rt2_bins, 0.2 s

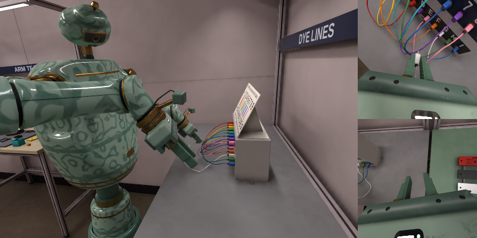R 445 -232 306, 59 17 -79, 26 -97 -1, 30. L 386 259 145, 49 37 -79, 59 -81 -1, 13. Base. Camera 531 -637 528, -25 93 -28, 97 23 -8

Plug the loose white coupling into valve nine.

0 128 128 128 128 128 128 186 149 113 147 128 128 101 255 128 128 128
